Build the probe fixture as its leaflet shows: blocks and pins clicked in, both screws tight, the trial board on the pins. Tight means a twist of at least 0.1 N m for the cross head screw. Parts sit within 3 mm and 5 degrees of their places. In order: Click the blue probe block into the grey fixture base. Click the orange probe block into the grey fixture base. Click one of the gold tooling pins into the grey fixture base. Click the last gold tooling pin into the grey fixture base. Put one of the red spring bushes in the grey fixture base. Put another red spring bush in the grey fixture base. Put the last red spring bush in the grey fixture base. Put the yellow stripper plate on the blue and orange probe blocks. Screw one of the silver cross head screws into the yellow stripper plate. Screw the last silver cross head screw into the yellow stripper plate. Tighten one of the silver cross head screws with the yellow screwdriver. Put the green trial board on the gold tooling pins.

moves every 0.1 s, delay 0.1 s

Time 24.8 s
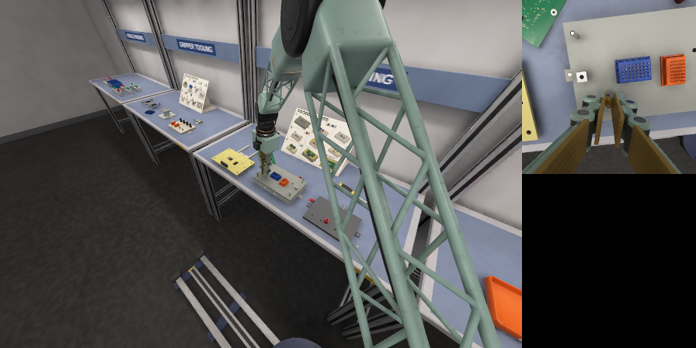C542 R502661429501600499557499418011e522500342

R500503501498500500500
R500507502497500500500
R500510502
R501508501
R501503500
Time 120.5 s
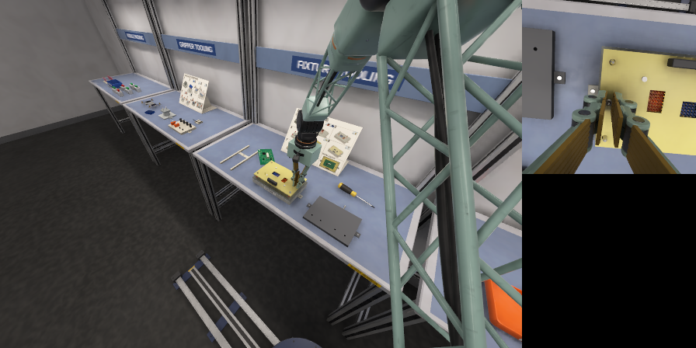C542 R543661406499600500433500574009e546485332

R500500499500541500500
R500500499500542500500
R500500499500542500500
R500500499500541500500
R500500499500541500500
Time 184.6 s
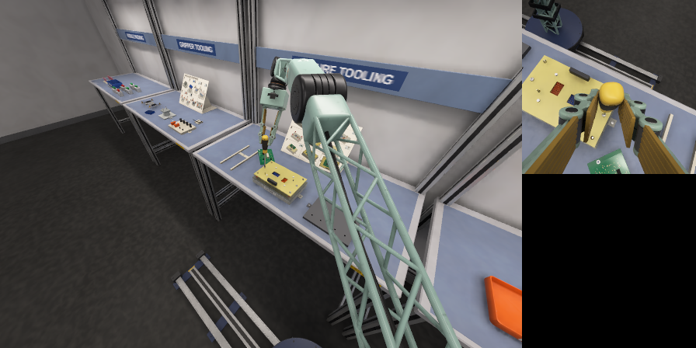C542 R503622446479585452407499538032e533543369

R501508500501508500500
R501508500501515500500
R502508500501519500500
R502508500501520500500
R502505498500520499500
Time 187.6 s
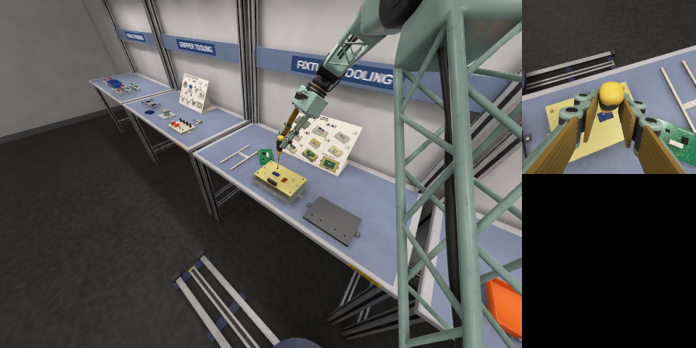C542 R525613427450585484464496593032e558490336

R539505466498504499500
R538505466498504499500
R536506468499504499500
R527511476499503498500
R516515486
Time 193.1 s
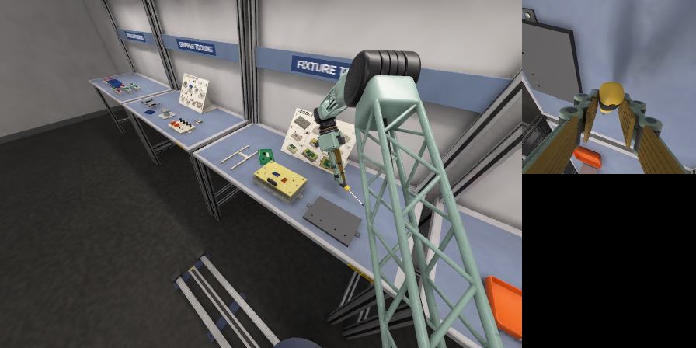C542 R602660413532574441569524568032e566530364

R524525504498498471500
R517523502498498479500
R510523502499498489500
R505520500
R502518500
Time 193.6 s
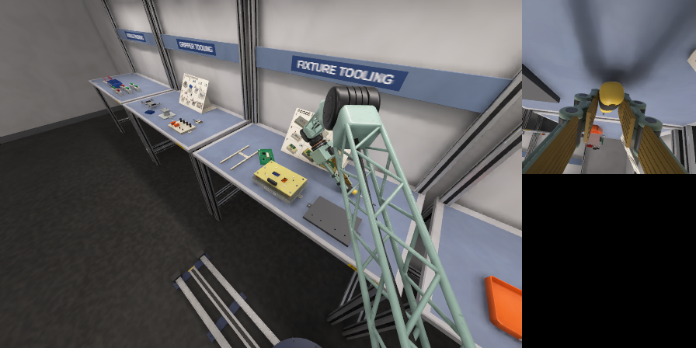C542 R611672415556557440573500568032e559551373

R500511500
hold
R500501500
hold
R500501500500500500515
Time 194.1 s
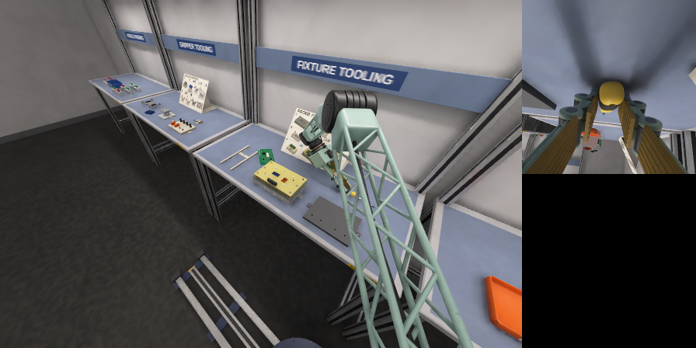C542 R611675415556557440573500569032e559554374

R500501500500500500513
hold
hold
hold
R500491500
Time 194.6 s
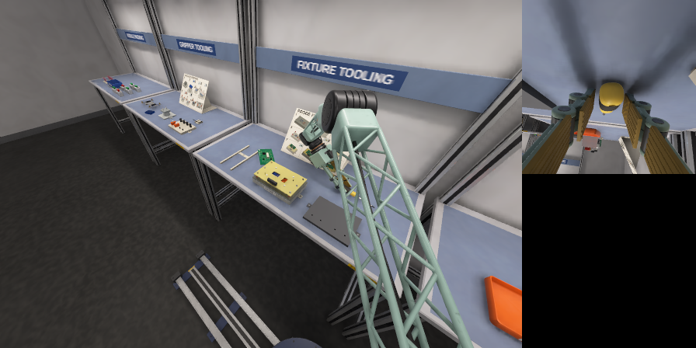C542 R611676415556557440573500569046e559554374

R499479500
R493467505502501500500
R485462511503501501500
R474470519506503502500
R464482526511505503491
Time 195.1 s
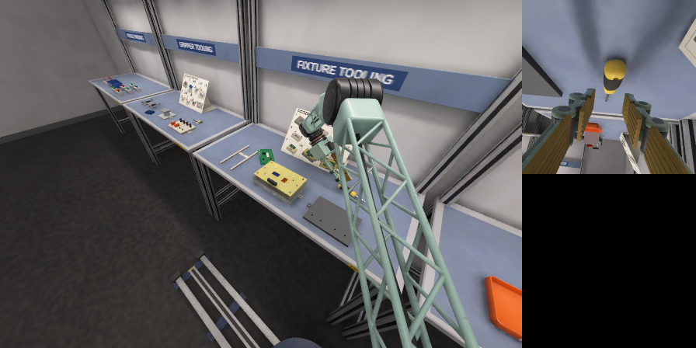C542 R607662418555560442573498568046e557546371

R457495531513507504500
R455499532514507505500
R454502533514507505500
R454502533514507506500
R453502534514507507500
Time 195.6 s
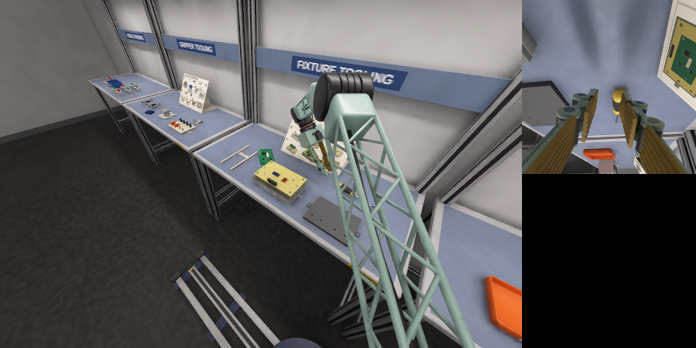C542 R585660434545575452581489558037e549542370

R454502534514506507500
R452501534514507507500
R453501535514507507500
R454501535513507508500
R454501535513507508500
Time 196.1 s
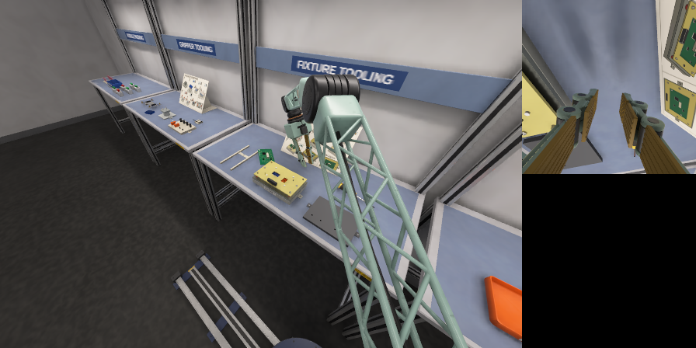C542 R561660451532588465588486545037e542544370

R454501535513507508500
R454501534513507509500
R453501534513507510500
R453501534513508510500
R454502535513508510500
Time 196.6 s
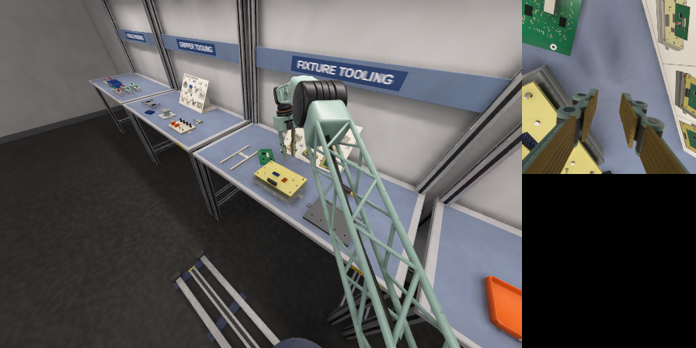C542 R537659468517597481595490531037e535547371

R454502534513507510500
R454501534512507511500
R454502533512507511500
R462503529510506510500
R470502522508505508500
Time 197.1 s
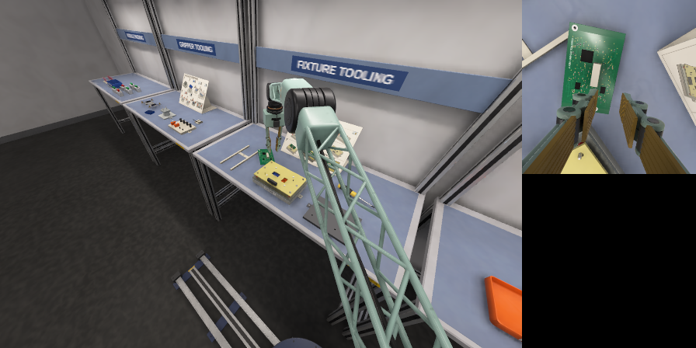C542 R514660485500600498599500517037e530552372

R482501514506503505500
R492501507
hold
hold
hold
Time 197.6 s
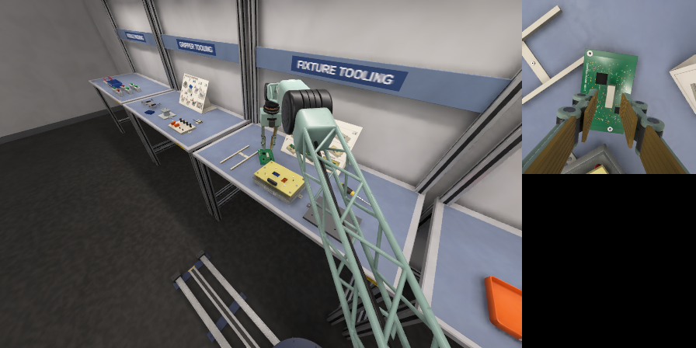C542 R508660490495600504599504514037e528553372

hold
R502510498501500502500
R503520496501501503500
R503526496
R501526498
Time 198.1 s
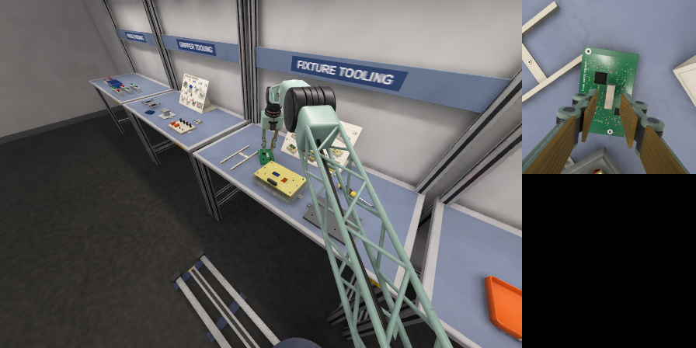C542 R508665489493600505599507513037e529551372

R500521500501500501500
R499516501
R499508500
hold
hold
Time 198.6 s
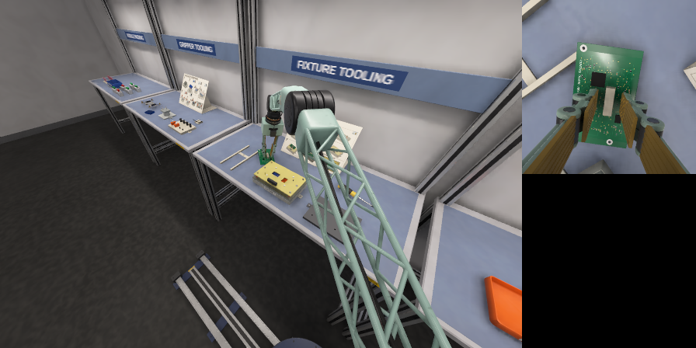C542 R508674488492600505599508513037e530554373

R500499500500500500471
hold
hold
hold
hold
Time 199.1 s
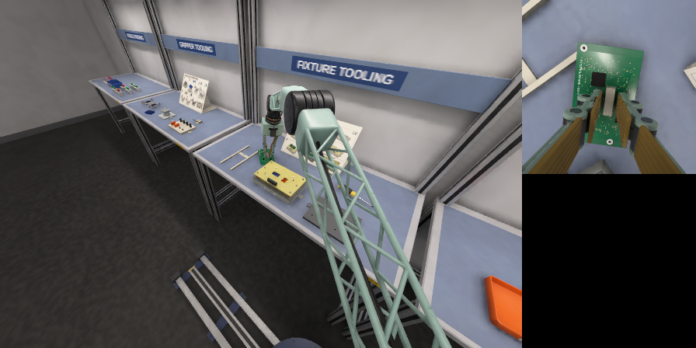C542 R508674488492600505599508513018e530554373

hold
hold
hold
R500487500
R501474498
R503459490
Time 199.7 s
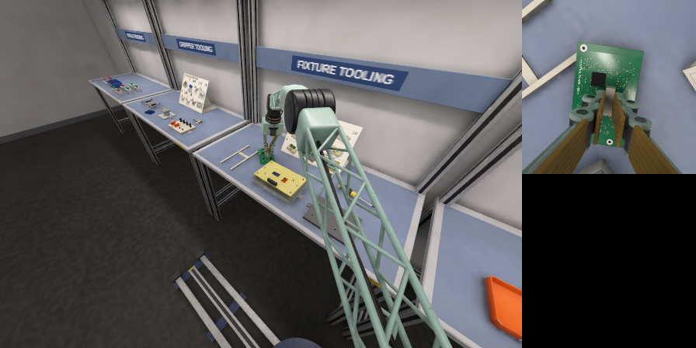C542 R508671488491599505599508513013e530553372

R504457482
R506465477499495499500
R507476474498490498500
R509489467497485498500
R511492459497482497500
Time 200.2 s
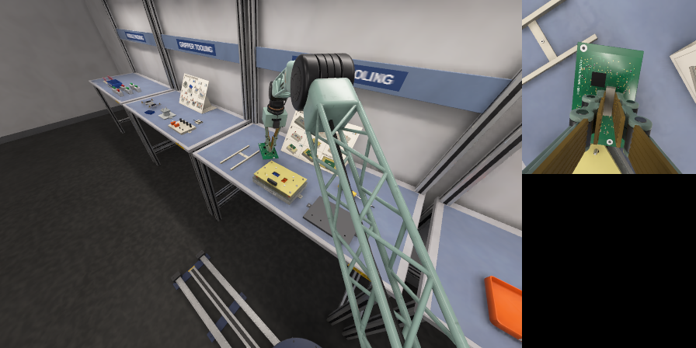C542 R511654478492600506597506522013e532532364

R513494452498481497500
R513496447497481497500
R514496443497481497500
R514497443497481496500
R514497443497481496500
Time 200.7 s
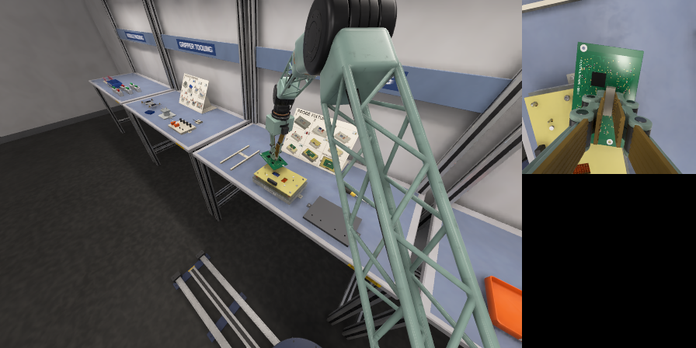C542 R518652452495600504585502553013e534509351

R513497446497482496500
R511497454497484497500
R508499465497486497500
R505507477497491498500
R503513486
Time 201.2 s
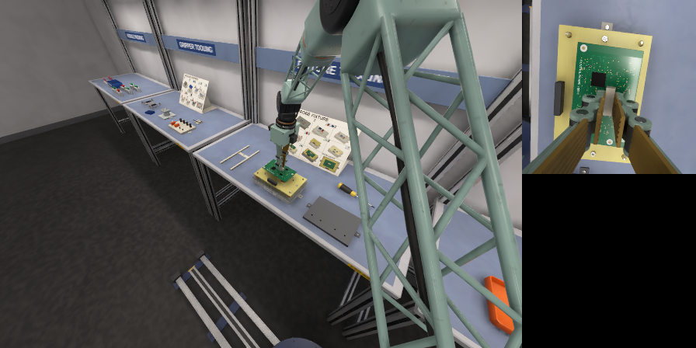C542 R523651429499600503566498575013e535492337

R502511494
hold
R500500500499500500500
R500500500
hold
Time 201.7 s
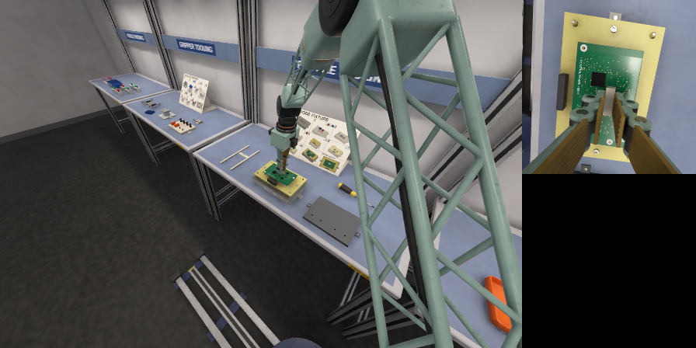C542 R524654426500600500565500576013e535492338

hold
R500504501499500501500
R500508501497501503500
R501509501
R501507500
R500508500
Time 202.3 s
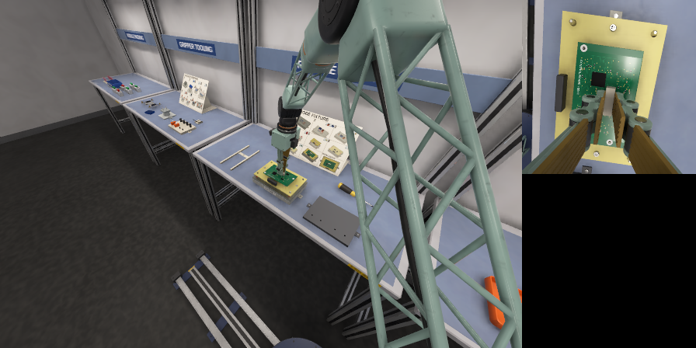C542 R524656426498600497566504575013e536495340

R500510500
hold
R500508500
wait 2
R500503500
R500498500
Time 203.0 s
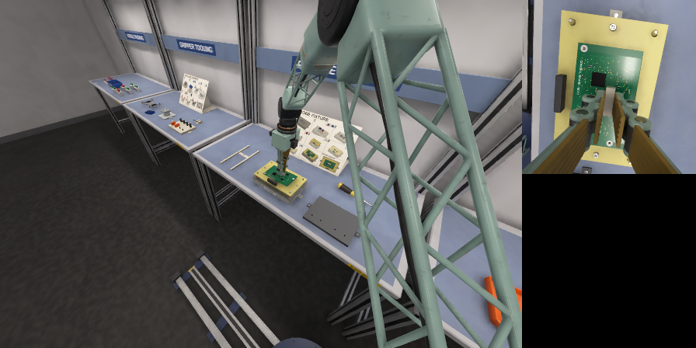C542 R524657427498600497566503575013e536496341

R500494500
R500490500
R500492500
hold
hold
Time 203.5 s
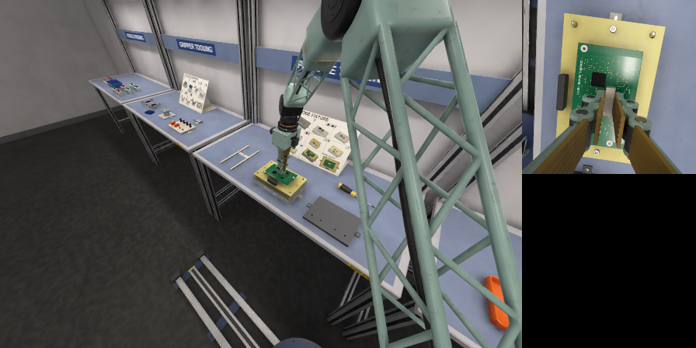C542 R524654427497600498566503575013e537494339

R500504500501499503500
R501507499502499505500
R502508499502500504500
R501507499
R500508500501500501500
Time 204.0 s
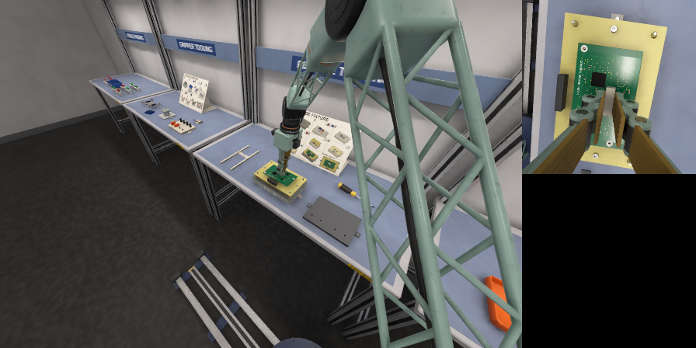C542 R525656426493600499565505576013e539494340

R500510500
hold
hold
R500502499
R500497499
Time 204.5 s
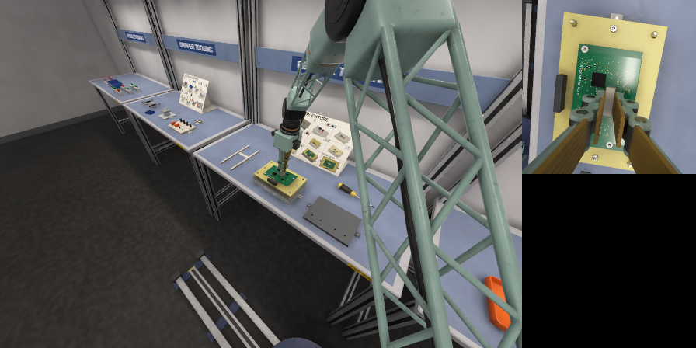C542 R525657427494600500565504576013e539494340

R500493500
R501490500
R501493500
hold
hold
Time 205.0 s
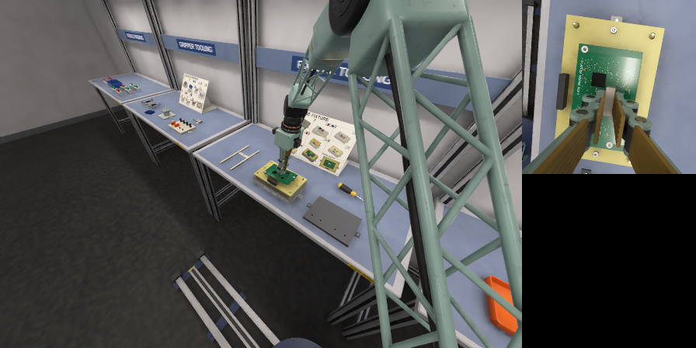C542 R525654426492600500565505576013e539492338

R499504500501500502500
R499507500503500504500
R500509500503500504500
R500507499
R500508500
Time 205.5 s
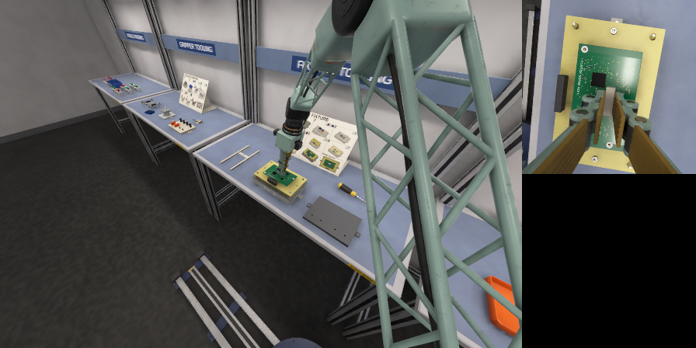C542 R525657426489599502565505576013e541492339

R500509500
R500507500
R500507499
hold
hold
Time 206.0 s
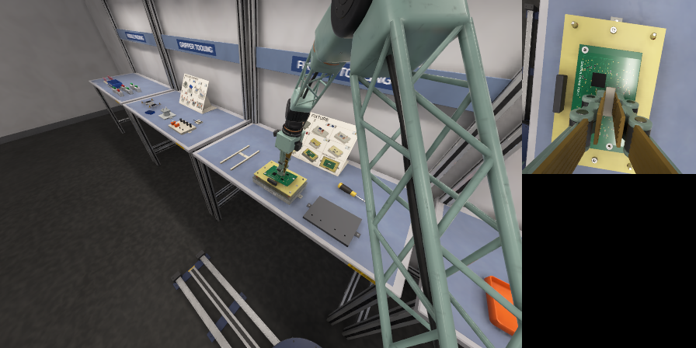C542 R525657427490599503565504576013e540493339

R500502499
R500498500
R500493500
R500489500
hold
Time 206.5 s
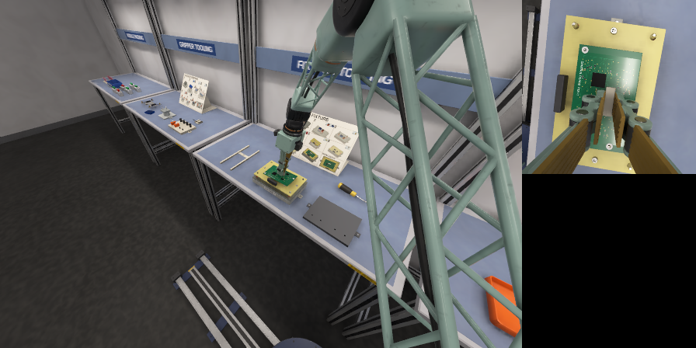C542 R525656426489599503565505576013e541492338

hold
R500500500
R500499500
hold
hold
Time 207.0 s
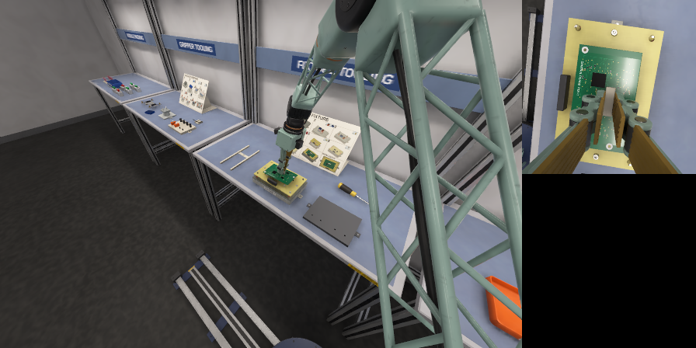C542 R525654426488599503565505576013e541491337

R499505500502501502500
R499509500504501504500
R499510500
R500508499
R500510499
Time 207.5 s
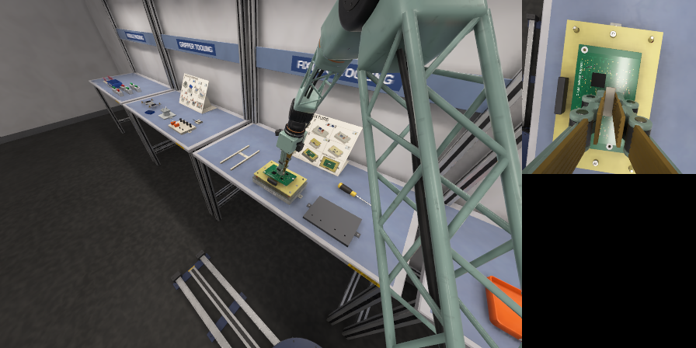C542 R524656426485599506565505575013e542491337

R500512499
R500512499
hold
hold
R500506499
